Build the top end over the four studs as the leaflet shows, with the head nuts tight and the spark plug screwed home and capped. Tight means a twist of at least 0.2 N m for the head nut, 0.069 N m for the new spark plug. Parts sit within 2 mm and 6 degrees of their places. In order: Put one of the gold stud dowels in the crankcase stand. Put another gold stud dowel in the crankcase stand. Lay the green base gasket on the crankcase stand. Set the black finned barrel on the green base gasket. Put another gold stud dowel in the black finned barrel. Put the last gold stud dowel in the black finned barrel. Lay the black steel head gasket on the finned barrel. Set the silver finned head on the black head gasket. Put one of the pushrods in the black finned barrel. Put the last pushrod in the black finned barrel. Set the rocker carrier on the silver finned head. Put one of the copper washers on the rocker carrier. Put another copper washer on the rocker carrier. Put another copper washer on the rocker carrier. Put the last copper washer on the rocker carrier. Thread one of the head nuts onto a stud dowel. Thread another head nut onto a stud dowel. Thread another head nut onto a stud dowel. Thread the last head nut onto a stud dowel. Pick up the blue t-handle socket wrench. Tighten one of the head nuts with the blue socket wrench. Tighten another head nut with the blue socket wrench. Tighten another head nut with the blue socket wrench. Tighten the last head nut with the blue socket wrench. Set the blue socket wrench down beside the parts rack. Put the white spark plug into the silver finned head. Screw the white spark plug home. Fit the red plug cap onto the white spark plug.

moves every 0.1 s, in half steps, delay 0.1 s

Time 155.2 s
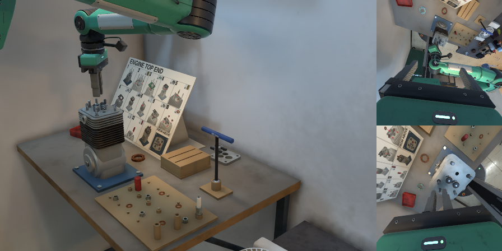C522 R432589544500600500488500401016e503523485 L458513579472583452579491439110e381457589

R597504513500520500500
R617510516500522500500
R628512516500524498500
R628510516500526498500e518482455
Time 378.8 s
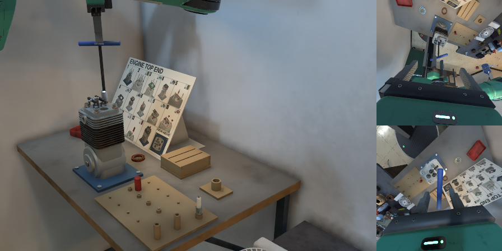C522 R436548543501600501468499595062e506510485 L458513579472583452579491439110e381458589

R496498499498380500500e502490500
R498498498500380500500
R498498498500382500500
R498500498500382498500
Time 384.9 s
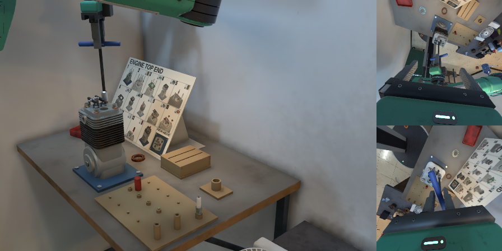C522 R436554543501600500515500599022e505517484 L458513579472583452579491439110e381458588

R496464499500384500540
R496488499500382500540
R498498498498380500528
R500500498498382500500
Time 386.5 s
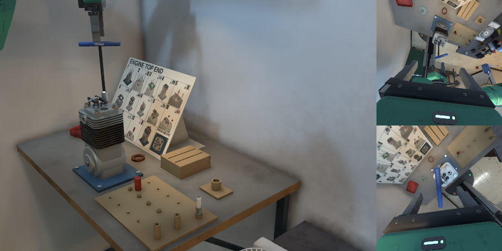C522 R436548543500600500519500402090e507502485 L458513579472583452579491439110e381458589

R498498500500382500500
R496498501500382500500e502490500
R496498499500382500500
R498498498500382500500
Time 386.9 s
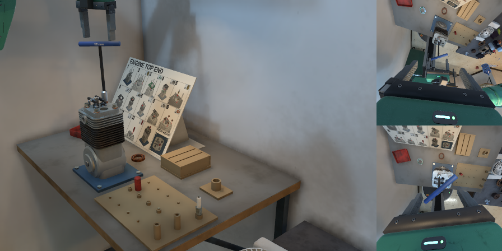C522 R436548543500600500589500454090e508501485 L458513579472583452579491439110e381458589

R498498500500382500500
R498502500500390500500
R496522499500430500500
R495540497502474500500
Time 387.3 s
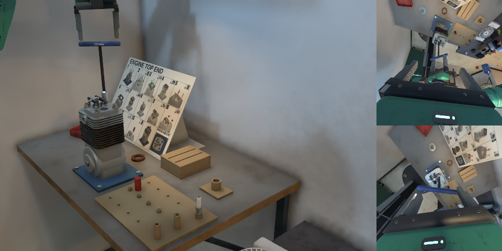C522 R436548543500600500593500538090e508501485 L458513579472583452579491439110e381458589

R495530497
hold
R496498501
hold
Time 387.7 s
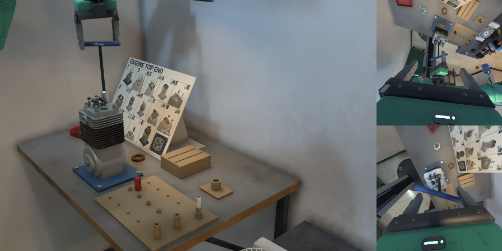C522 R436554543500600501588499548090e508504484 L458513578472583452579491439110e381458589

hold
hold
R498498500
hold
R498498500
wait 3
R498498498500550500460e500498500
R498498500500600500460
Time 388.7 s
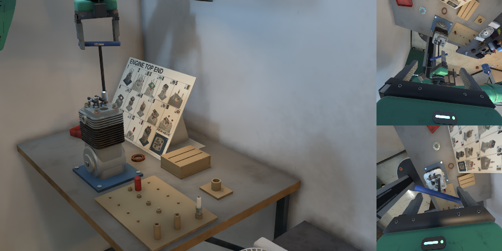C522 R436554543500600501588499548090e508504484 L458513579472583452579491439110e381458589

R496500501500618500460
R496500499500618500460
R498500498500618500460
R498500498500618500479
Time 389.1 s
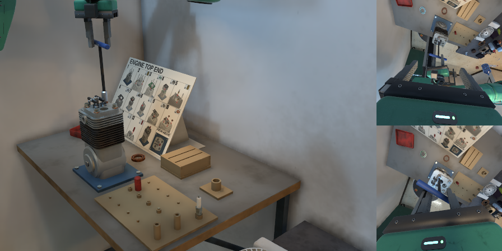C522 R436554543500600500591500459018e507506484 L458513579472583452579491439110e381458589

R496500499500618500500e496508503
R496500499500620500500
R498500500500620500500
R498500500500618500500
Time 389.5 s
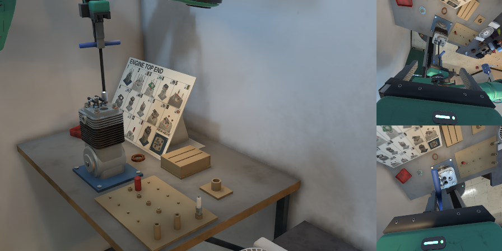C522 R436554543501600500536500407013e507508484 L458513579472583452579491439110e381458589

R498500498500618500500
R498500498502620500500
R498500498502620500500
R498500500500618500500e498510500
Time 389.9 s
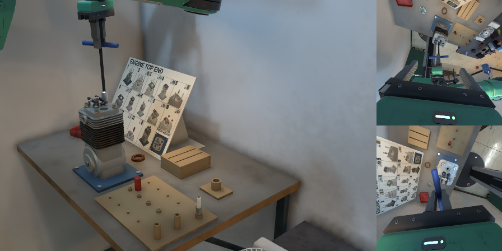C522 R436554543500600500450500413013e506511484 L458513579472583452579491439110e381458589

R498500500500618500500
R498500500502618500500
R498500500502618500500
R496500501502620500500e500490502
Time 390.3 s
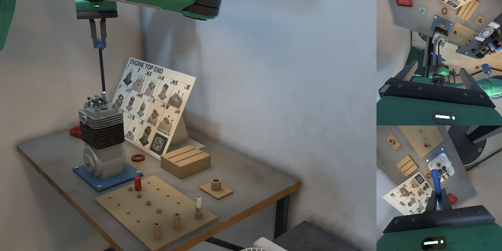C522 R437554543500600500401500484013e506514484 L458513579472583452579491439110e381458588

R496500501502620500500e504478501
R498500500502618500500
R498500500502618500500
R498498500502620500500
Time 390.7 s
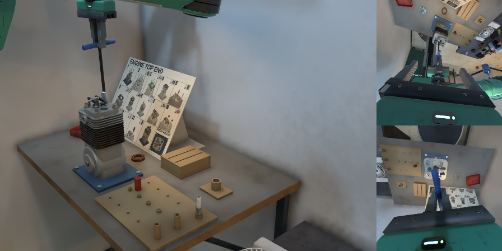C522 R436554543500600500426500567013e506513484 L458513578472583452579491439110e381458588

R498500500502620500500
R498500500502610498515e500510498
R498500498502568498509
R498498500502524500500
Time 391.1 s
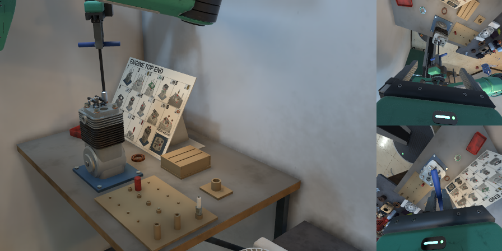C522 R436554543500600500504500600027e505516484 L458513579472583452579491439110e381458588

R496498501500504500500
hold
hold
R498498498
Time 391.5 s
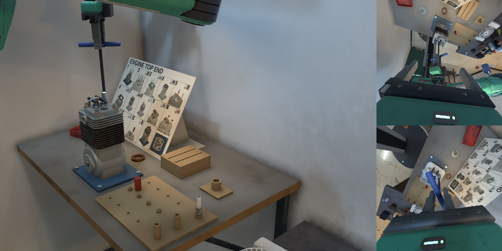C522 R436555543500600500515500599022e505516484 L458513579472583452579491439110e381458589

hold
hold
R498474498500450500540e508460503
R498454498500400500540e511434507
R496464499500384500540e507452505
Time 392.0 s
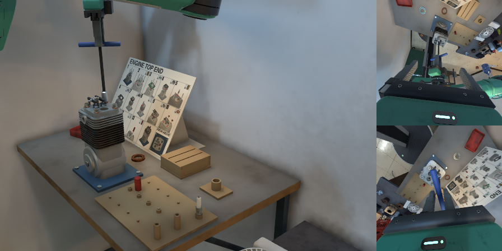C522 R437551543500600500489500599022e506513484 L458513579472583452579491439110e381458589

R496486499500382500540e504480499
R498498498498380500540
R498498500498382498540
R496498501500382498540
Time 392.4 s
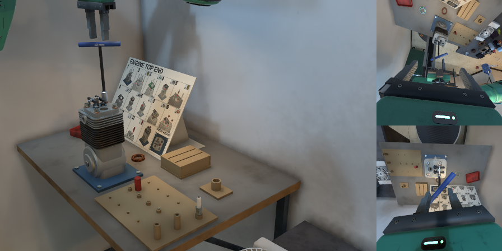C522 R437548543500600500416500554055e507506485 L458513579472583452579491439110e381458589

R496498501500380500528
R496500499500380500500
R498500498500382500500e502490498
R498500498500382498500
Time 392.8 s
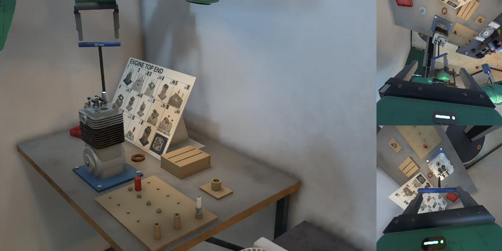C522 R436548543500600500405500468090e507505485 L458513579472583452579491439110e381458589

R496498501500382498500
R496498501500382500500
R498498500498382500500
R498498498500380498500
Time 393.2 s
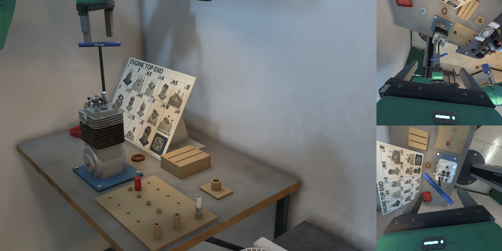C522 R437548543500600500465500406090e507503485 L458513579472583452579491439110e381458589

R496498499500380498500e500492502
R496498499500382500500
R496498499500382500500
R498498498500382500500
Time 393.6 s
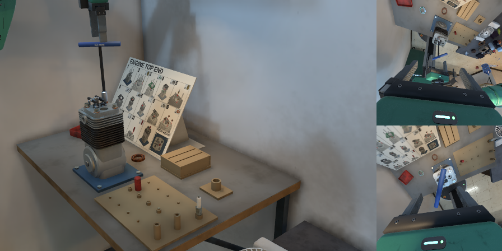C522 R436548543500600500551500414090e508502485 L458513579472583452579491439110e381457589

R498498498500382500500e500488500
R498500498500382498500
R496498499500380498500
R496498501498380500500
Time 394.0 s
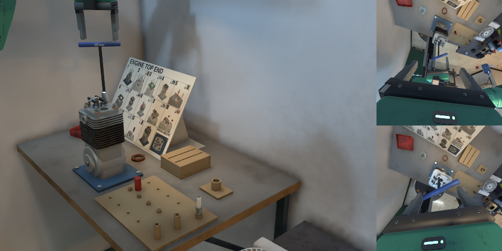C522 R436549543501600501599499486090e508500485 L458513579472583452579491439110e381458589

R496502501498390500500
R498522500500432500500
R498538498500476500500
R498528498500496500500
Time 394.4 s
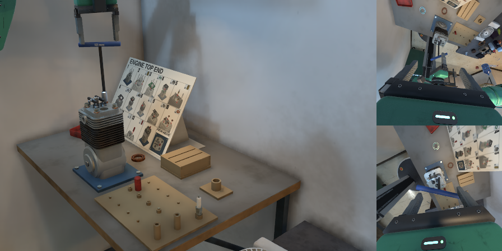C522 R436552543501600500588500548090e508501485 L458513579472583452579491439110e381458589

hold
R496500501
hold
R496498499500508500460
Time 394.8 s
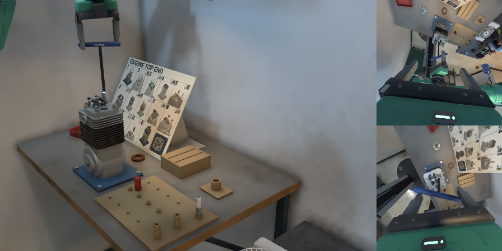C522 R436554543500600500588500548090e508503485 L458513579472583452579491439110e381458589

R498498498500550500460
R498498498502594500460
R498500500502616500460e498506500
R498500498500618500490
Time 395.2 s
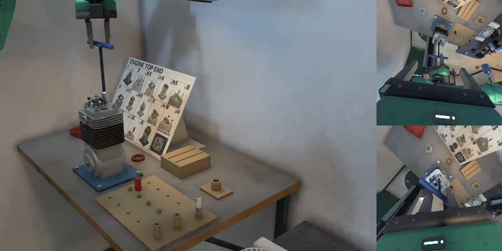C522 R436554543500600500600500503025e508505484 L458513579472583452579491439110e381458589

R496500499500618500494
R496498501500620500500
R496498501500620500500
R496498499500618500500
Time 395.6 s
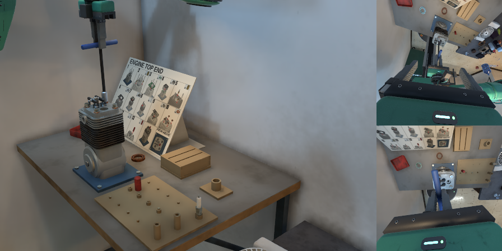C522 R436555543500600500565500424014e507507484 L458513579472583452579491439110e381458589

R496500499500618500500
R496500499500618500500e498508500
R496500499500620500500
R496498501500620500500
